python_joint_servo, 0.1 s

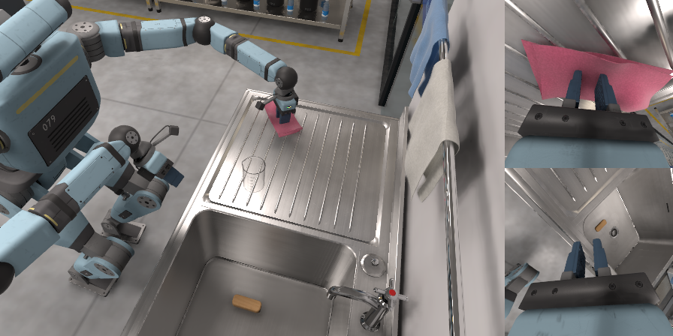R joints 99 39 -94 122 -120 78 23, 557 -119 1035, 61 11 -79, 74 -45 50, 17. L joints 85 38 -88 66 87 -87 63, 755 353 910, 0 0 -100, -57 82 0, 25. Torso joints 215. Camera 944 -663 1831, -19 62 -76, 96 29 0
right.servo_j([1.735, 0.678, -1.641, 2.137, -2.091, 1.356, 0.400])
right.gripper.move(0.017)
left.servo_j([1.480, 0.656, -1.529, 1.150, 1.511, -1.527, 1.102])
left.gripper.move(0.025)
torso.move(0.215)

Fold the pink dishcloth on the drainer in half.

right.servo_j([1.735, 0.677, -1.642, 2.136, -2.090, 1.356, 0.400])
left.servo_j([1.475, 0.672, -1.526, 1.140, 1.508, -1.526, 1.076])
